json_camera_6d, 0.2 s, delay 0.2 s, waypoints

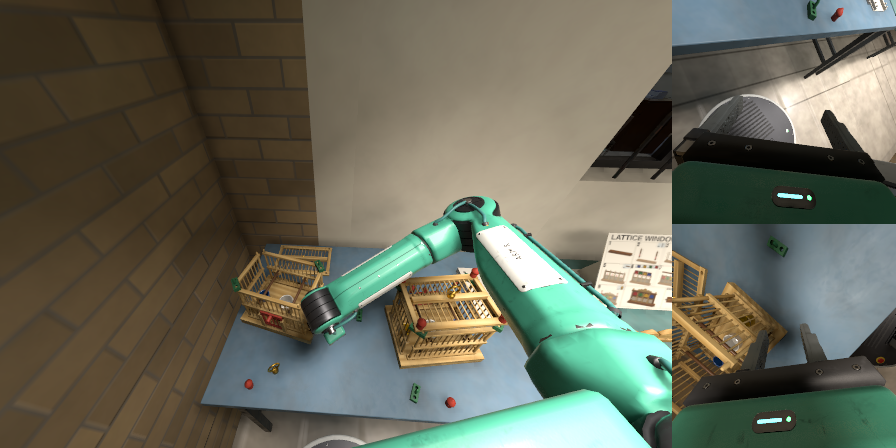R -22 288 643, 4 52 85, 54 71 -46, 44. L -26 570 446, 60 26 75, 75 13 -65, 110. Base. Head -10 40. Camera 811, 0 -76 -65
{"right": {"position": [-0.022, 0.288, 0.643], "rotation": [0.843, -0.475, 0.253, 0.537, 0.707, -0.460], "gripper": 0.044}, "left": {"position": [-0.026, 0.570, 0.446], "rotation": [0.264, -0.957, 0.121, 0.753, 0.126, -0.646], "gripper": 0.110}, "base": [0.000, 0.000, 0.000], "head": [-0.176, 0.700]}

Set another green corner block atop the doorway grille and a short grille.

{"right": {"position": [0.058, 0.295, 0.728], "rotation": [0.404, -0.800, 0.443, 0.913, 0.326, -0.245], "gripper": 0.044}, "left": {"position": [-0.026, 0.570, 0.446], "rotation": [0.261, -0.957, 0.126, 0.759, 0.123, -0.640], "gripper": 0.110}, "base": [0.000, 0.000, 0.000], "head": [-0.176, 0.711]}
